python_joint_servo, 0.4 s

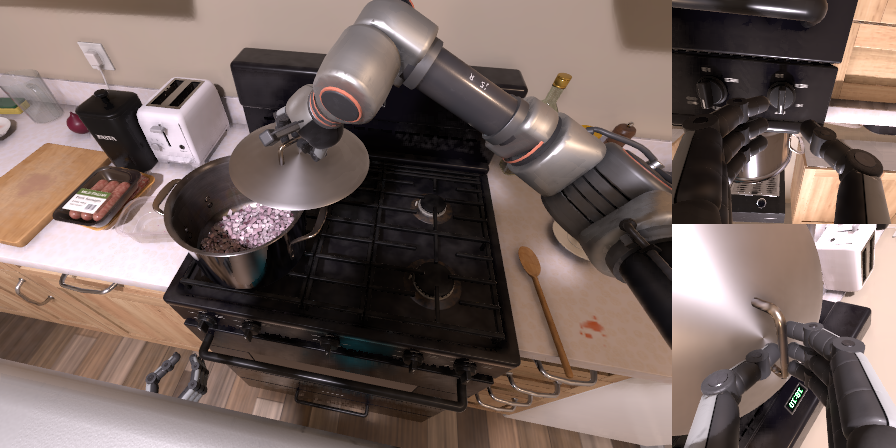R joints 78 4 -64 92 -128 80 -153, 571 164 1222, 50 47 -73, 43 60 68, 4, tips 0 -12 145, 23 9 146, 0 9 146, -23 9 146. L joints -52 1 5 98 -2 45 -83, 241 366 850, 100 1 0, -1 100 -1, 31, tips 0 26 145, 23 -23 146, 0 -23 146, -23 -23 146. Torso joints 831. Camera 125 14 1554, 61 11 -78, 18 -98 0
right.servo_j([1.359, 0.077, -1.113, 1.606, -2.235, 1.391, -2.674])
right.gripper.move(0.004)
right.move_thumb(0.000, -0.012, 0.145)
right.move_index(0.023, 0.009, 0.146)
right.move_middle(0.000, 0.009, 0.146)
right.move_ring(-0.023, 0.009, 0.146)
left.servo_j([-0.913, 0.023, 0.085, 1.708, -0.037, 0.777, -1.457])
left.gripper.move(0.031)
left.move_thumb(0.000, 0.026, 0.145)
left.move_index(0.023, -0.023, 0.146)
left.move_middle(0.000, -0.023, 0.146)
left.move_ring(-0.023, -0.023, 0.146)
torso.move(0.831)

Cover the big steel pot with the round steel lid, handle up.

right.servo_j([1.352, -0.094, -1.170, 1.540, -2.288, 1.366, -2.645])
right.gripper.move(0.000)
right.move_thumb(0.000, 0.011, 0.132)
right.move_index(0.023, -0.001, 0.141)
right.move_middle(0.000, -0.002, 0.141)
right.move_ring(-0.023, -0.002, 0.141)
left.servo_j([-0.915, 0.023, 0.084, 1.710, -0.038, 0.777, -1.457])
left.gripper.move(0.032)
left.move_thumb(0.000, 0.025, 0.144)
left.move_index(0.023, -0.024, 0.147)
left.move_middle(0.000, -0.024, 0.147)
left.move_ring(-0.023, -0.024, 0.147)
